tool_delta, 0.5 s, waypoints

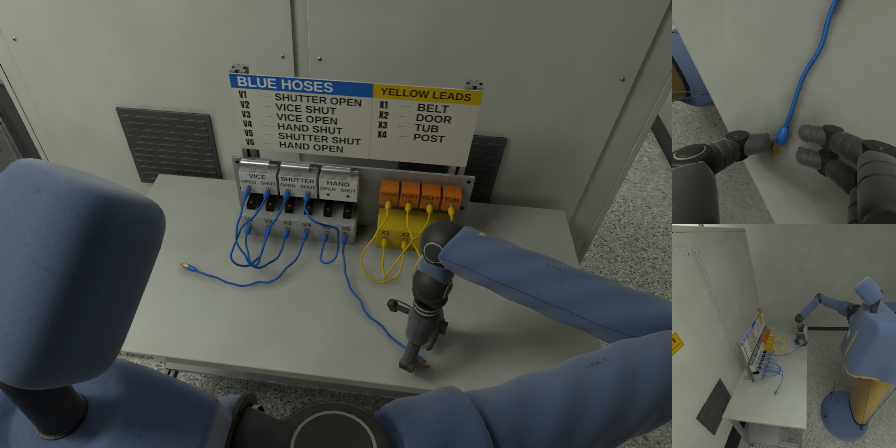R 192 1050 630, 1 100 0, 51 0 86, 29, tips 0 -26 159, 15 25 160, -15 25 160. Base. Camera 1073, 0 71 71, 100 0 0

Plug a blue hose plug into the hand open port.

R502497523500500499501t500500500i500501500m500500500 B500500500
